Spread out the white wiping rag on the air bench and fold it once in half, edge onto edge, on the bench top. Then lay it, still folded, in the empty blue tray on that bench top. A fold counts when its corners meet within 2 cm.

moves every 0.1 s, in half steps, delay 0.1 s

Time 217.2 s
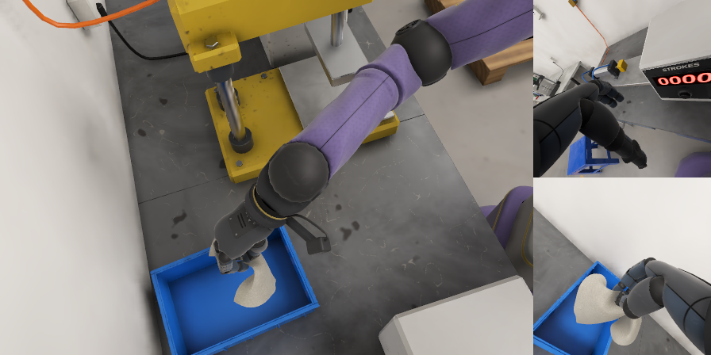C563 R473661298499600500406500465000t517540602i526550606m507550606e541629365 L612665264504600507548492587083t517511604i526408607m507408607e690648264

R510554503
R514564504
R517562507
R527554509
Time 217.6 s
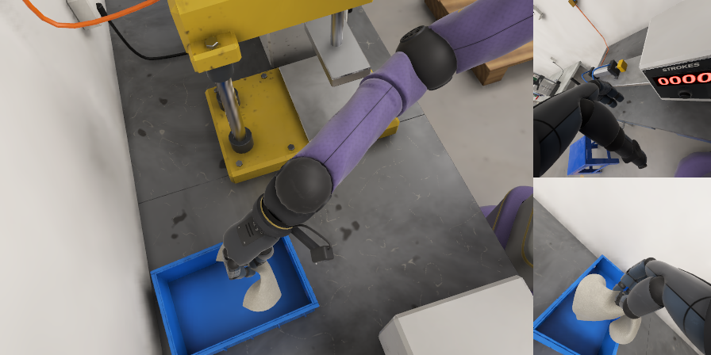C563 R475674299500600500406500465000t517540602i526550606m507550606e545634365 L612665264504600507548492587083t517511604i526408607m507408607e690648264

R535544516
R543534518
R549530517
R549530519
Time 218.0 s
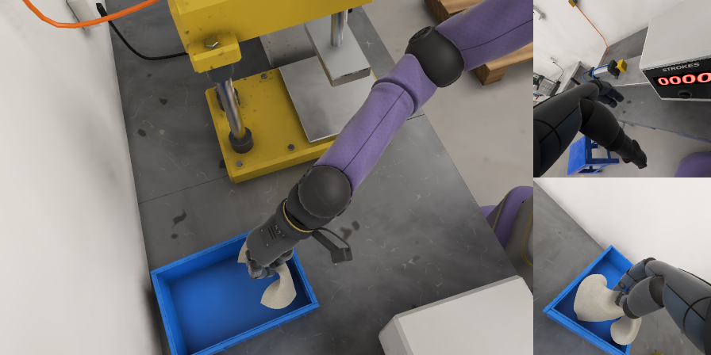C563 R484683302499600500406499465000t517540602i526550606m507550606e551639371 L612665264504600507548492587083t517511604i526408607m507408607e690648264

R547530519
R547530517
R545528516
R543528518
